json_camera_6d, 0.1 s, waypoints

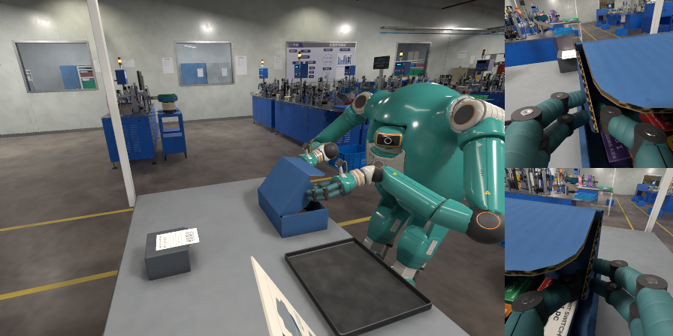R 126 16 1057, -88 39 -29, -44 -41 80, 0, tips 0 -8 145, 12 11 147, -12 7 147. L 187 84 854, -95 31 -5, -12 -19 97, 0, tips 0 9 145, 12 -10 147, -12 -6 147. Base. Camera 1304, -3 -94 -33
{"right": {"position": [0.126, 0.016, 1.057], "rotation": [-0.190, -0.826, -0.530, -0.442, -0.410, 0.798], "gripper": 0.000, "thumb": [0.000, -0.008, 0.145], "index": [0.012, 0.011, 0.147], "middle": [-0.012, 0.007, 0.147]}, "left": {"position": [0.187, 0.084, 0.854], "rotation": [-0.291, -0.931, -0.220, -0.115, -0.194, 0.974], "gripper": 0.000, "thumb": [0.000, 0.009, 0.145], "index": [0.012, -0.010, 0.147], "middle": [-0.012, -0.006, 0.147]}, "base": [0.000, 0.000, 0.000]}

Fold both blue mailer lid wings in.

{"right": {"position": [0.132, 0.030, 1.061], "rotation": [-0.154, -0.835, -0.529, -0.434, -0.424, 0.795], "gripper": 0.000, "thumb": [0.000, 0.001, 0.141], "index": [0.012, 0.001, 0.144], "middle": [-0.012, 0.001, 0.145]}, "left": {"position": [0.193, 0.096, 0.862], "rotation": [-0.257, -0.946, -0.200, -0.124, -0.173, 0.977], "gripper": 0.000, "thumb": [0.000, -0.001, 0.141], "index": [0.012, 0.000, 0.143], "middle": [-0.012, 0.001, 0.143]}, "base": [0.000, 0.000, 0.000]}
